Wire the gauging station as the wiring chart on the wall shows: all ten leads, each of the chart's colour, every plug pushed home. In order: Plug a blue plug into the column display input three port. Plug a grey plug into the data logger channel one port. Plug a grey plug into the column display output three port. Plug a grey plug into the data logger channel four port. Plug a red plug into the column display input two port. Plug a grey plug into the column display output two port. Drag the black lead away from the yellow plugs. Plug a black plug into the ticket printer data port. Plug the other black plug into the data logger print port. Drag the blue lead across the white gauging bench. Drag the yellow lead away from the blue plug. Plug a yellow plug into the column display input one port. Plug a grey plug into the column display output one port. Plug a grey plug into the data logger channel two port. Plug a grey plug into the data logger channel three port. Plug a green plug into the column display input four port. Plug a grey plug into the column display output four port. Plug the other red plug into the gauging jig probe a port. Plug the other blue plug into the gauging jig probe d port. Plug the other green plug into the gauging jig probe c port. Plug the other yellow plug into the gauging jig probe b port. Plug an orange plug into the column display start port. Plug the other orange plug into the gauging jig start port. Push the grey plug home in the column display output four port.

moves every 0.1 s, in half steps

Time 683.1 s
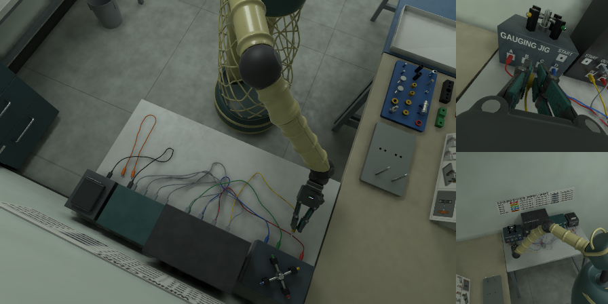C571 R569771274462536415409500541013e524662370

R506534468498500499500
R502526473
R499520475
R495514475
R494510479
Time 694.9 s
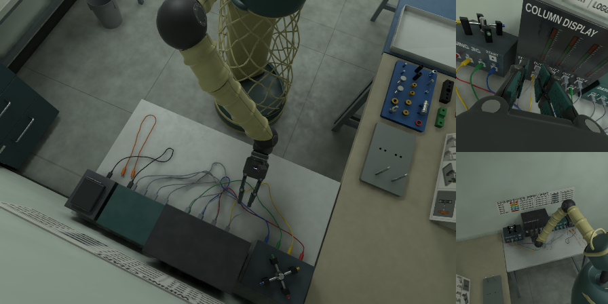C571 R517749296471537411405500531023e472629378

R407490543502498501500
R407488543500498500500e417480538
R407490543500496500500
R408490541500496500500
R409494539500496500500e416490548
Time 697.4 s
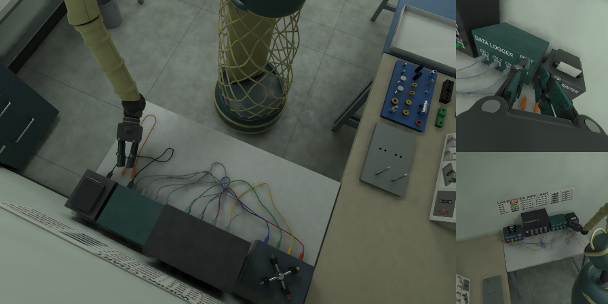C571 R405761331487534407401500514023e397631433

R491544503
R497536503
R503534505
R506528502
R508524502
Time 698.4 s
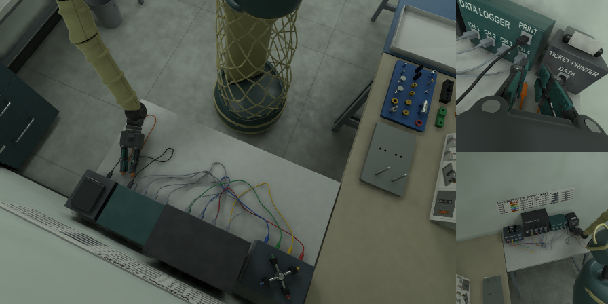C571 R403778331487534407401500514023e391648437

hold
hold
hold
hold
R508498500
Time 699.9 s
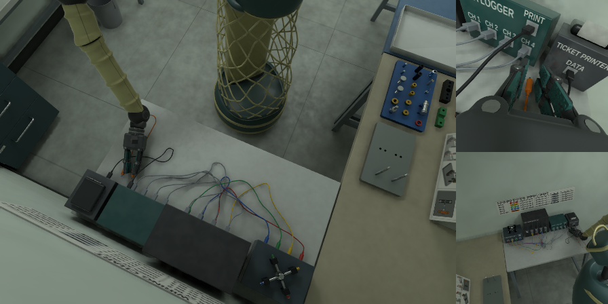C571 R404784331487534407401500514023e388659442

R500516500
R502512501
R502504501
hold
hold
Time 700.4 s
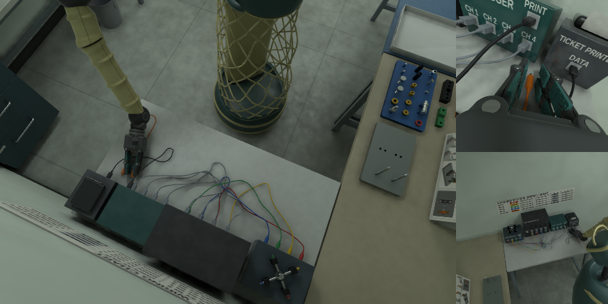C571 R404786331487534407401500513023e386663445

R504498501500500500484
hold
hold
hold
hold
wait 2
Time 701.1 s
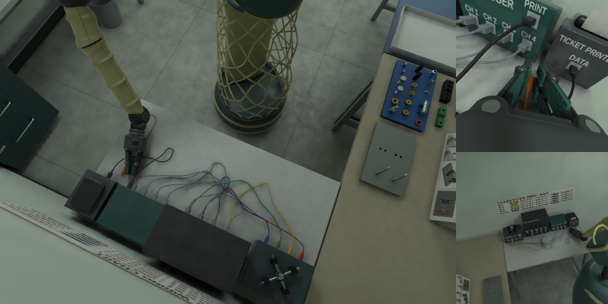C571 R404787331487534407401500514013e387663444

hold
R501500502
hold
hold
hold
R502484501
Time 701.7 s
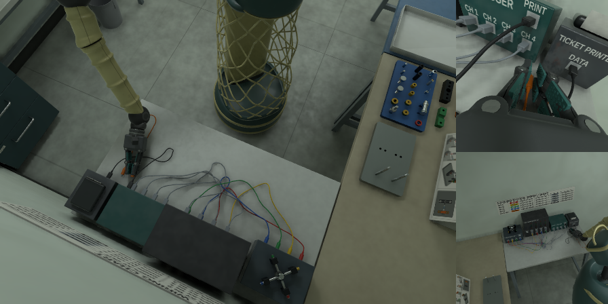C571 R404786331487534407401500514013e386663444

R502468501
R503452497
R505446497
R507432498499500504500
R506422500496500505500
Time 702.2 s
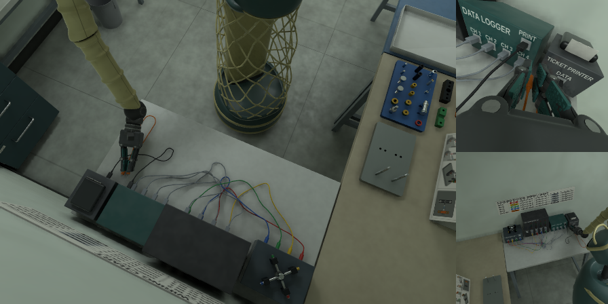C571 R403772331487534407401499513013e393644435

R506416500496500507500
R506414500495498509500
R506416500495498511500
R504418499495498511500
R503418497491498514500
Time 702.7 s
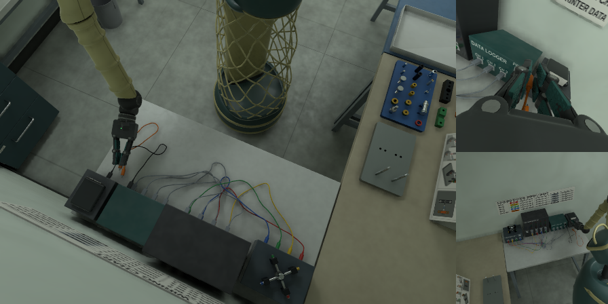C571 R403750331486529405401490512013e403620430

R501418496490496518500
R499418498490496520500
R499418498490496518500
R497418497490496518500
R495420496490496520500
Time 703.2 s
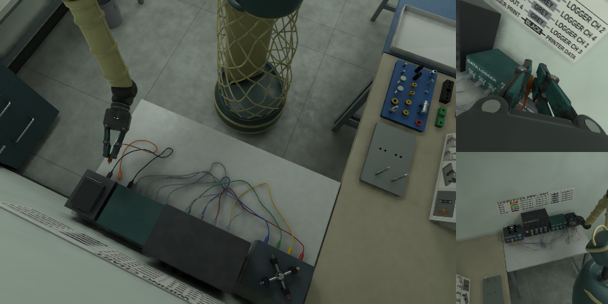C571 R403727331485518403404474510013e412604431

R494422498490496520500e517470499
R493422496490494518500
R493424496490494518500
R493424496490496518500
R490422497490498518500
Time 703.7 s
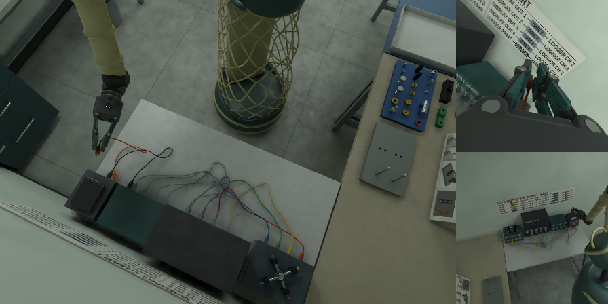C571 R402705330488507401409458508013e419591433

R489424496489498515500e530464505
R488428498490498514500e553460483
R490430497490498514500e559458478
R495434496492498512500
R498436499490500512500
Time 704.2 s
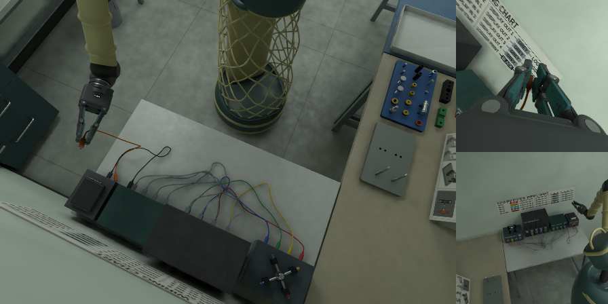C571 R400686330490497401415448510013e431579432

R499436504490500512500
R499438502493500510500e523474513
R500446500493498508500
R501452498493498508500
R498456499493500508500
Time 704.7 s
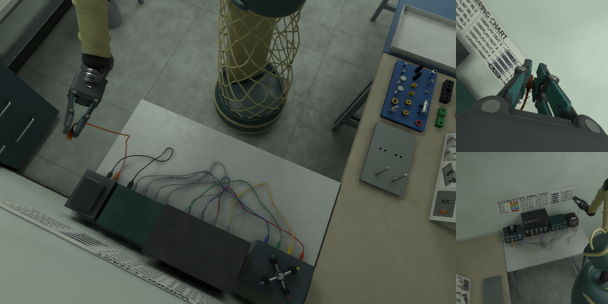C571 R399672330491490401420442513013e436573436

R498460501494500506500e519482506
R501464502496500505500e526484496
R504470501496500505500e531486488
R504482501
hold
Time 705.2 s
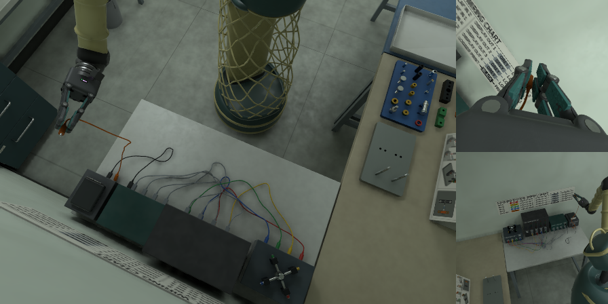C571 R399665330491486401422439515013e442569436

R499498502
hold
hold
hold
hold
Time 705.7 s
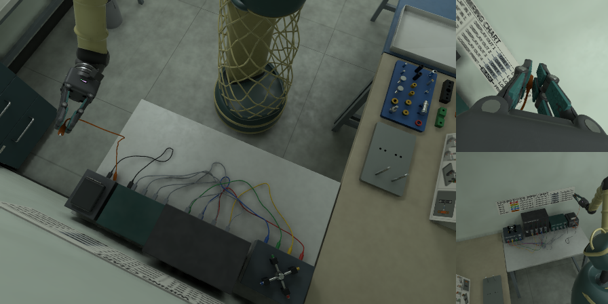C571 R399665330491486401422439515013e442569436

hold
hold
hold
hold
hold
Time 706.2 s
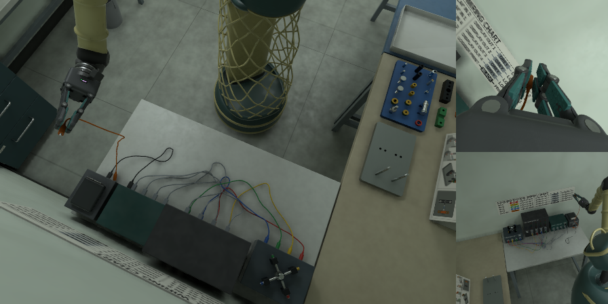C571 R399665330491486401422439515013e442569436

R506486500499500502500
R509474499497500503500
R511462497496500505500
R513454498494500506500e523480507
R515448498493500508500
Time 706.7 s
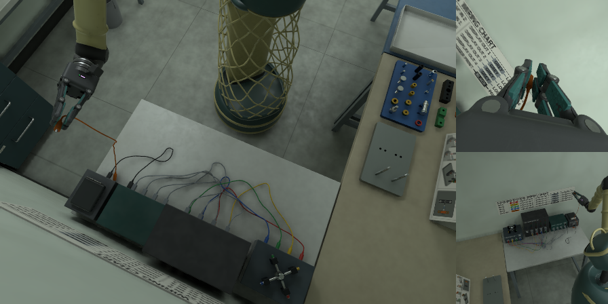C571 R401656329492483402425437517013e445566437

R515450498493500508500
R516450496494500506500
R515452498494500506500e526480510
R516450503494500505500e549478496
R519450506496500505500e567476485
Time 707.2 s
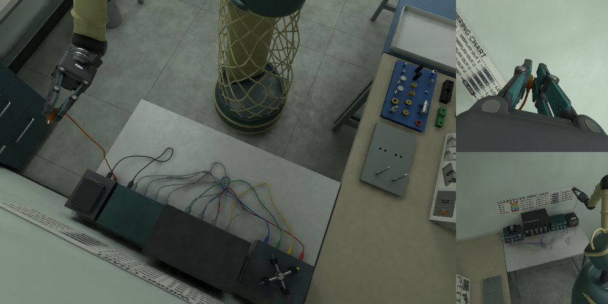C571 R405643329493477403428433520013e453560440

R523452507496500505500e557476497
R522452511
R516452515495502503500
R516452515e531474522
R521456513
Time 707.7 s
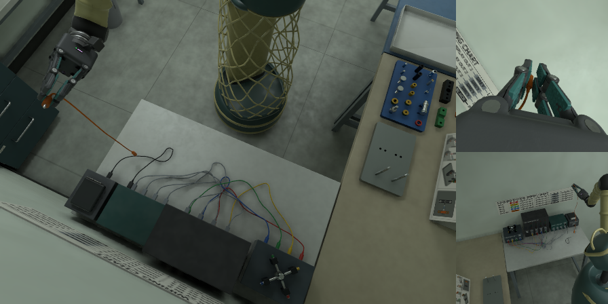C571 R409631332493474404430432523013e465553443

R526458512499500502500
R523462515
R518466516
R515472513
R514478510e522488517
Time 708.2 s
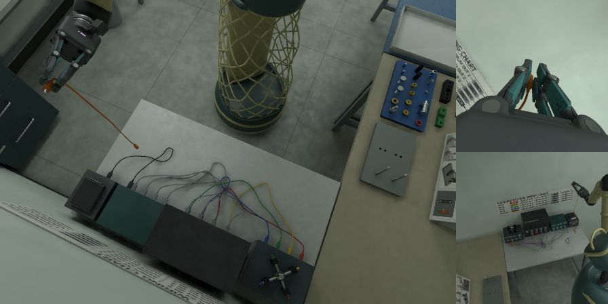C571 R414622335493474404431432523013e471547451

R514482509
R512482508
hold
hold
R500500500
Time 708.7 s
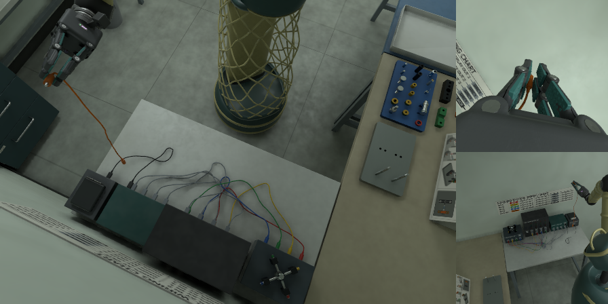C571 R416620337493474404431432523013e474546453

hold
hold
hold
hold
hold
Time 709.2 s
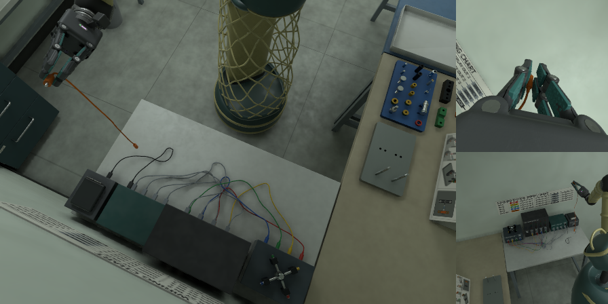C571 R416619337493474404431432523013e474546453

hold
R501498502
R501498502
hold
hold
